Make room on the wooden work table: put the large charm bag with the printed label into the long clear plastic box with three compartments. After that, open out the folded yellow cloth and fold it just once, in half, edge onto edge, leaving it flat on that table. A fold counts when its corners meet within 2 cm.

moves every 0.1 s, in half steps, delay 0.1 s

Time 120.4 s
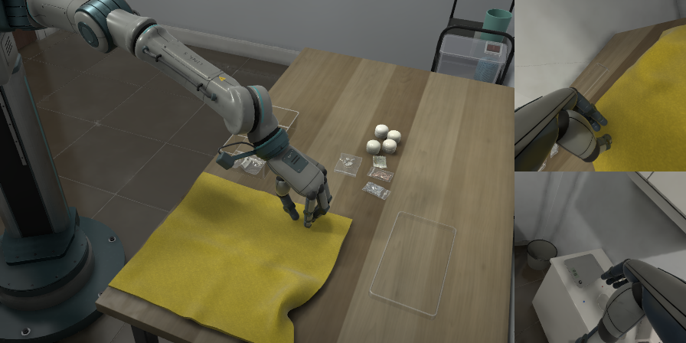C539 R347576406501600499504499400093t515490622i521603619m504605623r487605619l472601598e265544462 L523660411511599501417509555014t515467622i521438623m504438623r487438619l472436608e430596476

L500510500
L500500500
hold
Lt500502501
hold
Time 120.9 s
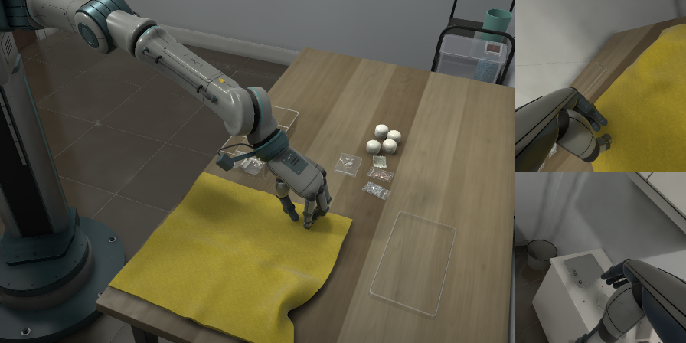C539 R347576406501600499504499400093t515490622i521603619m504605623r487605619l472601598e265544462 L523660411511599501417509555013t515466622i521438623m504438623r487438619l472436608e430596476

hold
hold
L503502500t501501500
L504502505
L506504511498498501500
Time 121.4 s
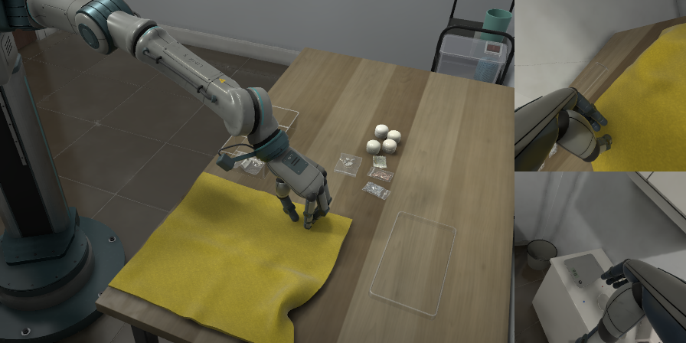C539 R347576406501600499504499400093t515490622i521603619m504605623r487605619l472601598e265544462 L523660411511599501417509555014t516467622i521438623m504438623r487438619l472436608e430597476

L510504517
L510504520t499502501
L509504518
L508504514
Lt498503501
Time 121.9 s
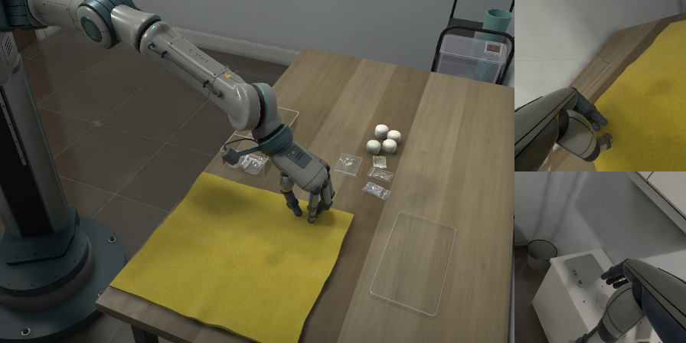C539 R347576406501600499504499400093t515490622i521603619m504605623r487605619l472601598e265544462 L525660416511599501417509554013t516466622i521438623m504438623r487438619l472436608e432594478

hold
Lt497503501
hold
L500502500t497510500i500493500m500493500r500493500l500492500
Lt497516500i500489500m500489500r500490500l500489499
Lt498517500r500490500l500492500
Lt499514500l500495500
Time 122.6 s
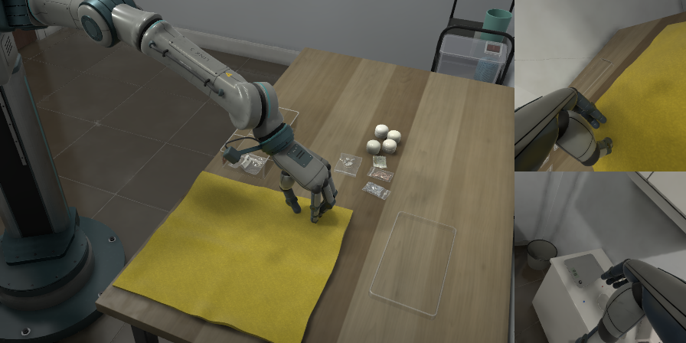C539 R347576406501600499504499400093t515490622i521603619m504605623r487605619l472601598e265544462 L525660416511599501417509554033t513477622i521429623m504429623r487429619l472427608e432594478

Lt500510500
Lt501507500l500499500
Lt501504500
Lt501502501
Lt502501501
L502502499t502500501
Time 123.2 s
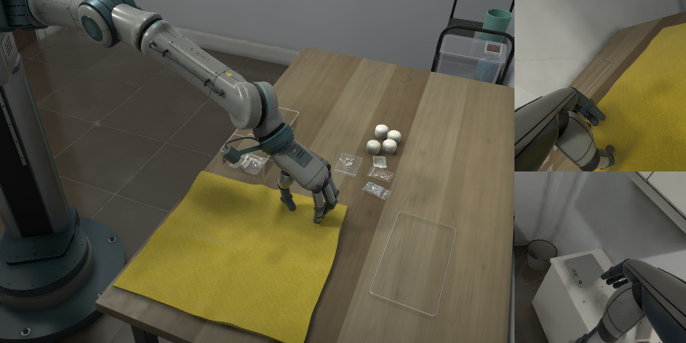C539 R347576406501600499504499400093t515490622i521603619m504605623r487605619l472601598e265544462 L525660416511599501417509554041t513483621i521427623m504427623r487427619l472425608e432594478

Lt502499501
Lt502498501
Lt502497500
Lt502496500
Lt502496500
hold
L500500500t501497500
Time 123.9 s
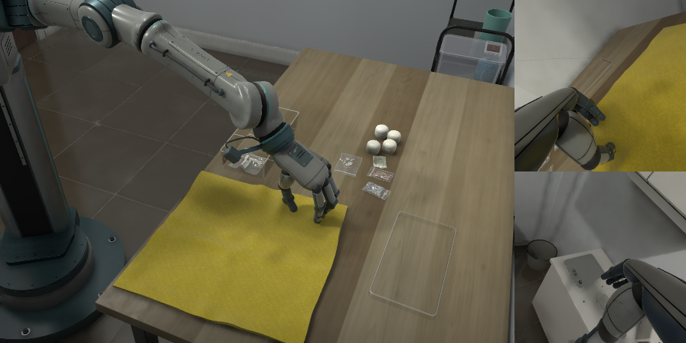C539 R347576406501600499504499400093t515490622i521603619m504605623r487605619l472601598e265544462 L525660416511599501417509554037t515479622i521427623m504427623r487427619l472425608e432594478

L500486500t501497500
L500468500
L496450498t500499500
L484444495t499501500
L464446484
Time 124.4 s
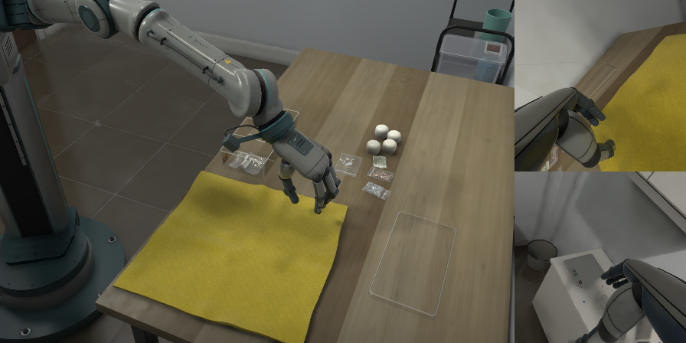C539 R347576406501600499504499400093t515490622i521603619m504605623r487605619l472601598e265544462 L524651415511599501417509554035t516477622i521427623m504427623r487427619l472425608e430587479

L442456476503498500500
L426462470
L416464467503498500500
L416466467504498502500
L415466466506498501500
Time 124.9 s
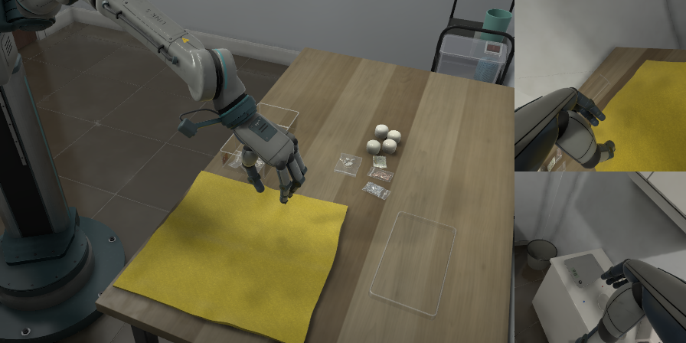C539 R347576406500600499504499400093t515490622i521603619m504605623r487605619l472601598e265544462 L504640407511599503416508553035t515477622i521427623m504427623r487427619l472425608e415570473

L415468466
L411468464503498500500
L412468465503498500500
L415468466
L415468466504500502500
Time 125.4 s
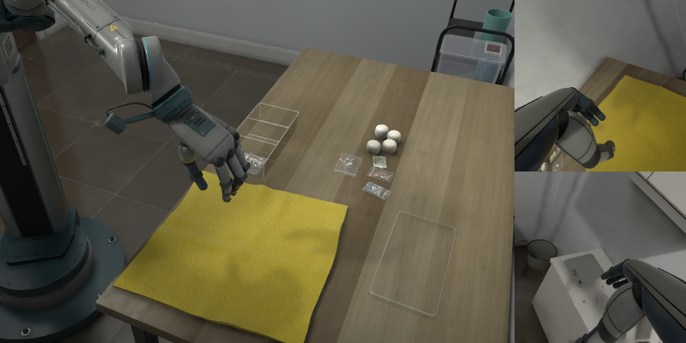C539 R347576406500600499504499400093t515490622i521603619m504605623r487605619l472601598e265544462 L481631398511599505415507552035t515477622i521427623m504427623r487427619l472425608e396561468

L418468466506498501500
L429474471
L446480478
L472490489
L493496498501500502500
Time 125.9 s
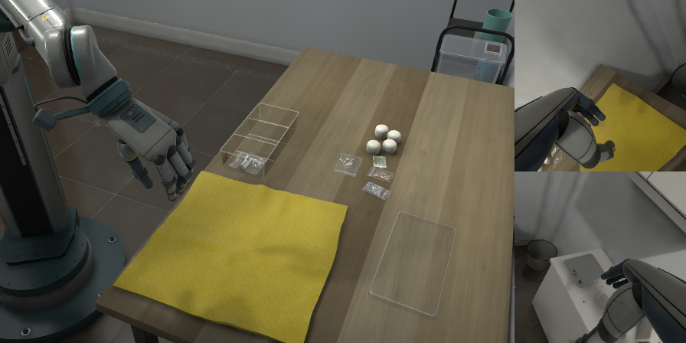C539 R347576406501600499504499400093t515490622i521603619m504605623r487605619l472601598e265544462 L464625392511599507415506552035t515477622i521427623m504427623r487427619l472425608e384559467

L500500500
hold
L500504500
L497516500
L497530500
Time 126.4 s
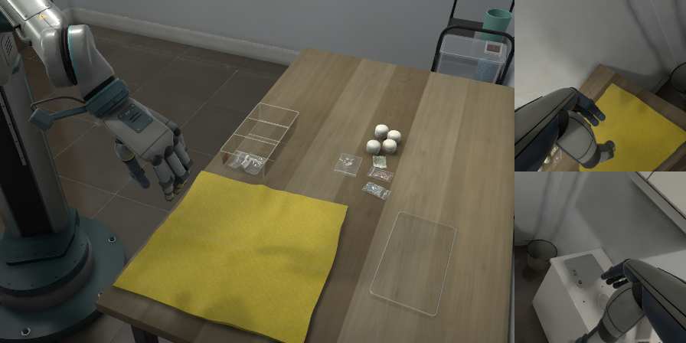C539 R347576406501600499504499400093t515490622i521603619m504605623r487605619l472601598e265544462 L464627392510599508415505552035t515477622i521427623m504427623r487427619l472425608e384560467

L496540498
L493548498
L492552499
L493552498501500502500
L493550498
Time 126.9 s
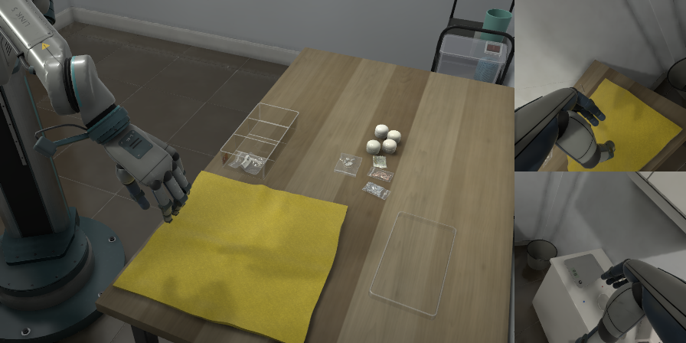C539 R347576406501600499504499400093t515490622i521603619m504605623r487605619l472601598e265544462 L462639391510599508415504552035t515477622i521427623m504427623r487427619l472425608e383564463

L494548499
L492550499
L492552499
L493550498
L494550499
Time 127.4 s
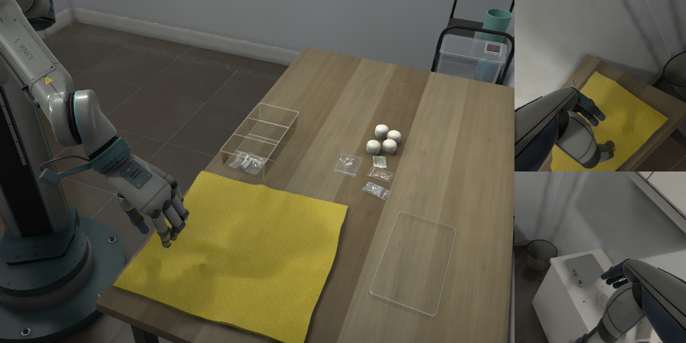C539 R347576406501600499504499400093t515490622i521603619m504605623r487605619l472601598e265544462 L460653391510599509415504552035t515477622i521427623m504427623r487427619l472425608e383570459

L494542499
L496532498
L497518500
hold
hold
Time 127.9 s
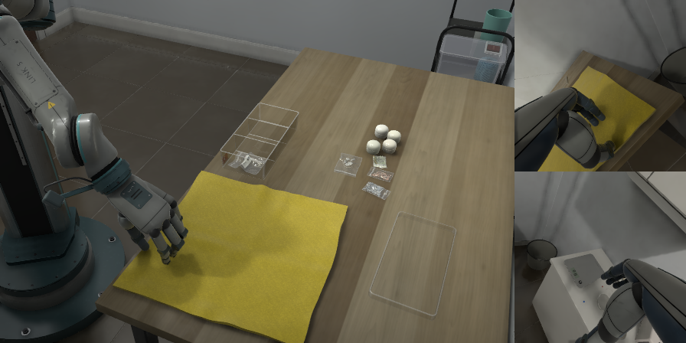C539 R347576406501600499504499400093t515490622i521603619m504605623r487605619l472601598e265544462 L460660391510599509415504552035t515477622i521427623m504427623r487427619l472425608e382573457

hold
L500500500501500502500
L500504500
L500506500
L500506500
L500506500
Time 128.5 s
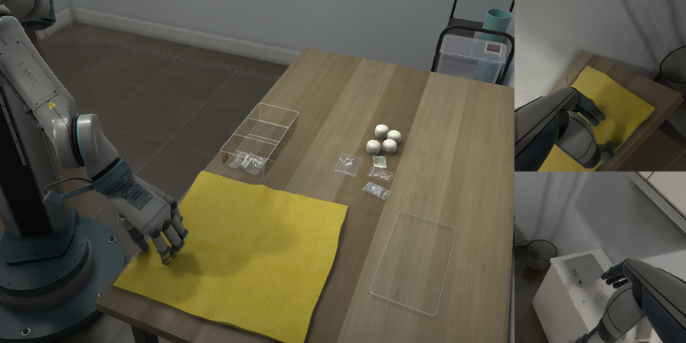C539 R347576406501600499504499400093t515490622i521603619m504605623r487605619l472601598e265544462 L459661391509599509415503552035t515477622i521427623m504427623r487427619l472425608e383574457

L500508500
hold
hold
L502508499t501495500i500503500m500505500r500505500l500504500
hold
L501508502t501495500m500505500r500505500l500504500
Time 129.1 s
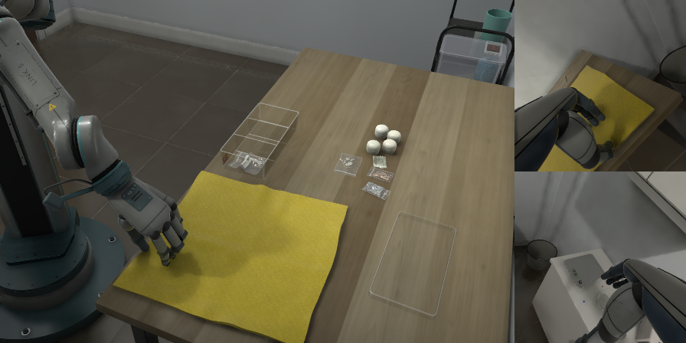C539 R347575406501600499504499400093t515490622i521603619m504605623r487605619l472601598e265544462 L459661390509599509415503552031t514475622i521429623m504430623r487430619l472428608e383574457

Lt501495500i500503500m500505500r500505500l500505500
Lm500505500r500505500l500506500
Lt501496500i500503500m500505500r500505500
Lt501495500i500503500m500505500r500505500l500505500
Li500503500m500505500r500505500l500505500
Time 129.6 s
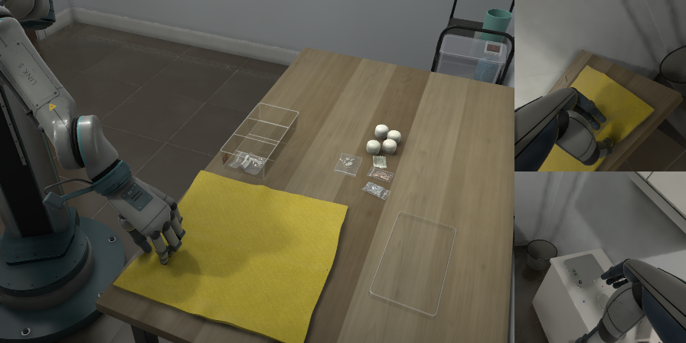C539 R347575406501600499504499400093t515490622i521603619m504605623r487605619l472601598e265544462 L459661391509599509415503552022t514471622i521432623m504437623r487437619l472435608e383574457

Lt501495500i500504500m500506500r500505500
Lt501495500i500504500m500506500r500505500l500505500
Lt501495500i500504500m500506500r500505500l500505500
L500510500t501495500i500504500m500506500r500505500l500505500
Lt501495500i500505499m500507499r500505500l501505499
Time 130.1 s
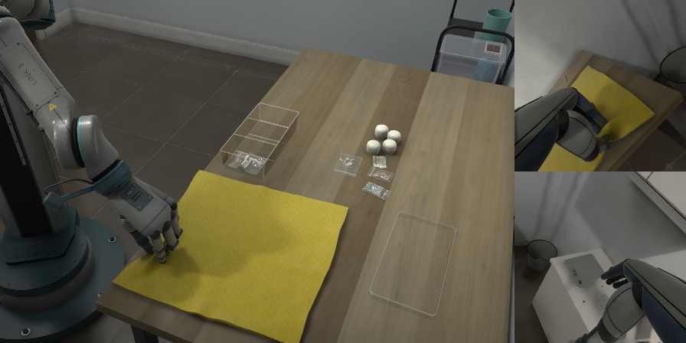C539 R347575406501600499504499400093t515490622i521603619m504605623r487605619l472601598e265544462 L460661391509599509415503552010t514465622i521438623m504444624r487445619l472443608e383574457

L500508500t501495500m500507499r500505500l501505499
Lt501495500i500504499m500507499r500505500l500505499
Lt501494500i500501500r500505500
Lt501498499i500499500m500503499l500503499
L501510502500500500500i500499500
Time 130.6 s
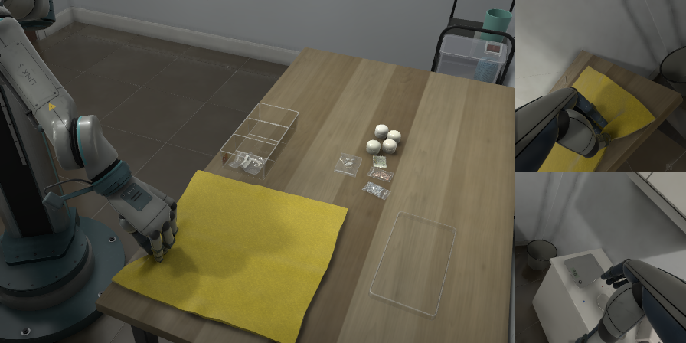C539 R346575406501600499504499400093t515490622i521603619m504605623r487605619l472601598e265544462 L459661390509599509415503552004t514463623i521441622m503448625r487452620l472449606e383574457

L501510502i500503499
hold
Li500499501
Lm501502499
hold
Li500502500
Li500504499
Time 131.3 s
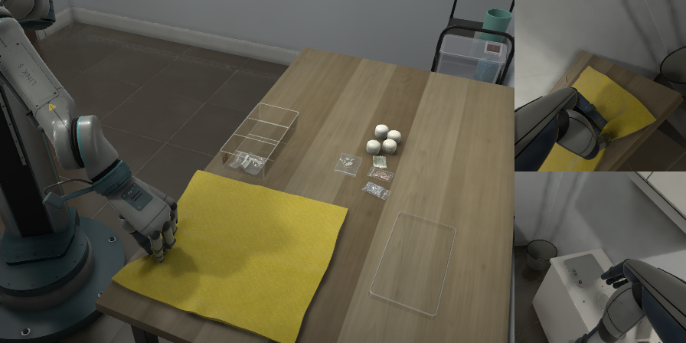C539 R347575406501600499504499400093t515490622i521603619m504605623r487605619l472601598e265544462 L460661390509599509415504552005t515464622i521441622m504448624r487453620l472450606e383574457

hold
Li500504499
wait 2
Li500504499
hold
Li500504499
Li500504499
Li500504499
Li500504499
L500510500t501496499i500501500m500503499
Lt502480492i499509497m500507496
Lt505467483i498517493m501512494
Lt507459475i498522490m502514492
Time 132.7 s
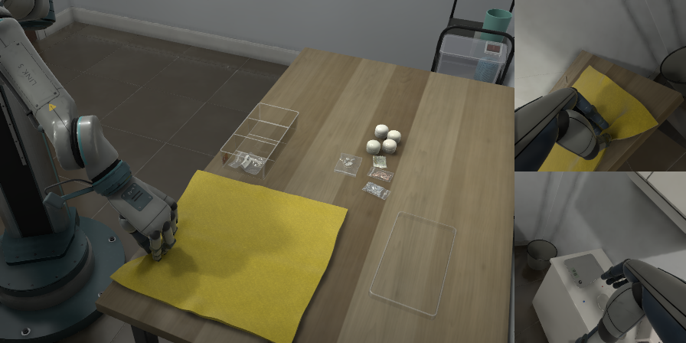C539 R347575406501600499504499400093t515490622i521603619m504605623r487605619l472601598e265544462 L460661390509599509415504552001t514463622i521447621m503448624r487453620l472450606e383574457

Lm502515492
Lt507460475i496520490m502516492
Lt508460475
hold
L502502499i498522489
L502496499
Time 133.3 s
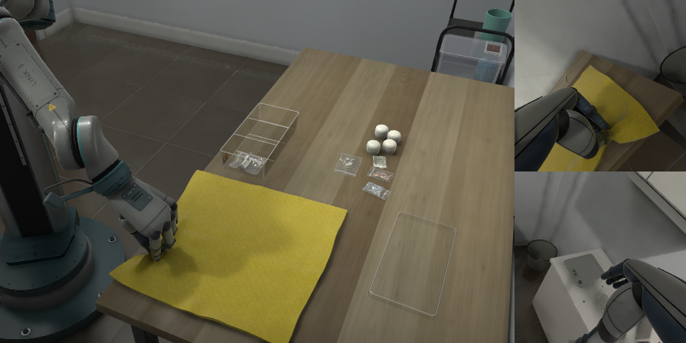C539 R347575406501600499504499400093t515490622i521603619m504605623r487605619l472601598e265544462 L460661390509599509415504552000t513461622i521447621m504449624r487453620l472450606e383574457

L504490499501500502500
L507478500502500503500
L509466498502500503500
L509464498502500503500
L508468497
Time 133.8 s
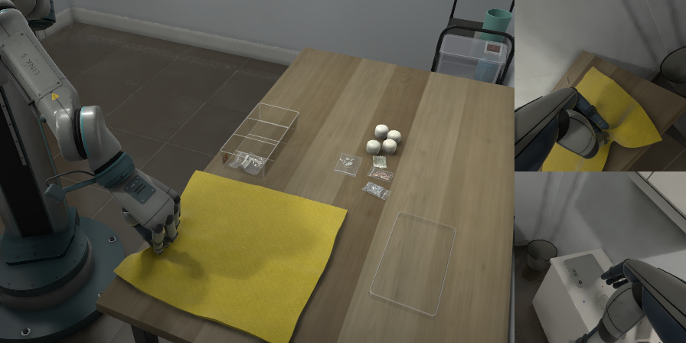C539 R347576406501600499504499400093t515490622i521603619m504605623r487605619l472601598e265544462 L461655390507599510414501552000t513461622i521447621m504449624r487453620l472450606e385571459

L506480498501500502500
L502490499
hold
hold
hold
hold
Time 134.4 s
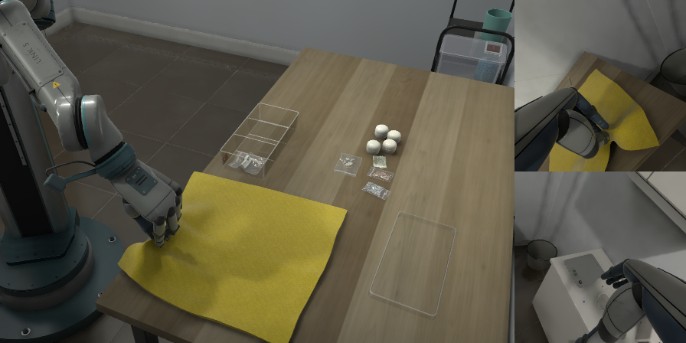C539 R347576406501600499504499400093t515490622i521603619m504605623r487605619l472601598e265544462 L462652390506599511414500552000t513461622i521447621m504449624r487453620l472450606e386570460

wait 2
L508484491
L520466480
L531452472497500500500
L540450470496502498500
L552456469494502495500
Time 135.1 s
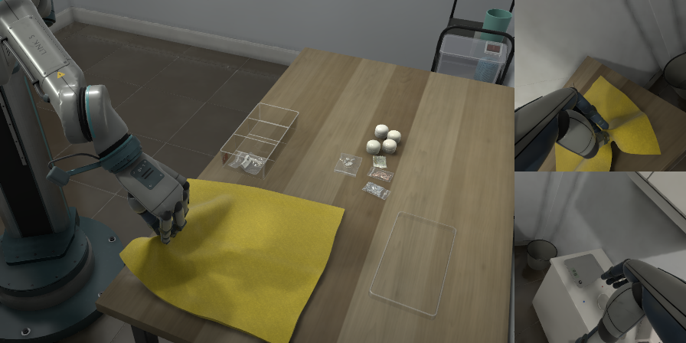C539 R347576406501600499504499400093t515490622i521603619m504605623r487605619l472601598e265544462 L468643384507599509415501552000t513461622i521447621m504449624r487453620l472450606e392572460

L562468469488504491500
L565480470486504488500
L564492473484506485500
L561506475481508481500
L558520477477508479500
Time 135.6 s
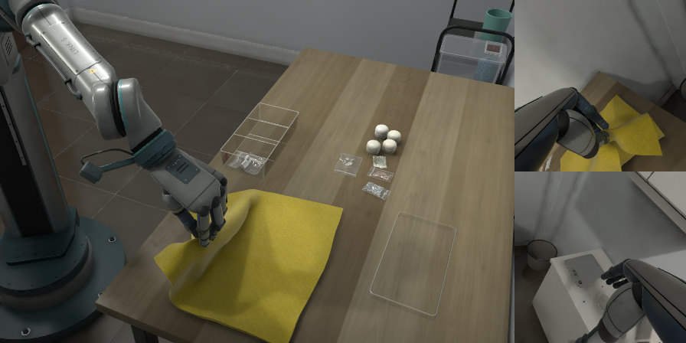C539 R347576406501600499504499400093t515490622i521603619m504605623r487605619l472601598e265544462 L486638376519598497418518555000t513461622i521447621m504449624r487453620l472450606e403581460

L552532479479508481500
L544538482483508483500
L537542486488506487500
L531544487489504488500
L524538489490502490500
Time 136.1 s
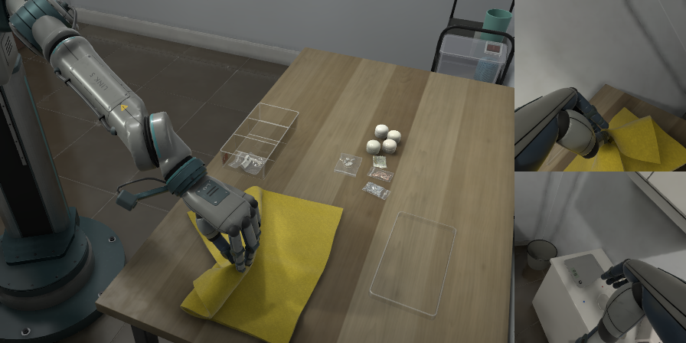C539 R347576406501600499504499400093t515490622i521603619m504605623r487605619l472601598e265544462 L498648372532593482425536556000t513461622i521447621m504449624r487453620l472450606e409594459

L518530491492502493500
L509516496
hold
L500500500
hold
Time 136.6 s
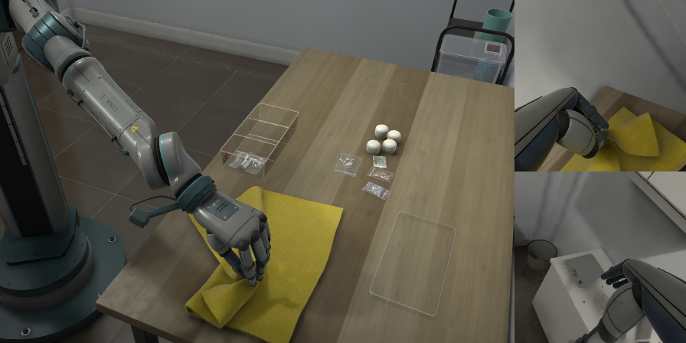C539 R347576406501600499504499400093t515490622i521603619m504605623r487605619l472601598e265544462 L500652370534591478427540555000t513461622i521446621m504449624r487453620l472450606e411599459

hold
hold
hold
Lt507465479i498519491m501513493r500497500l499497501
Lt504485492i499504498m500498497r499488501l498489502
Lt502510499i500485502m499482499r499476501l499479502
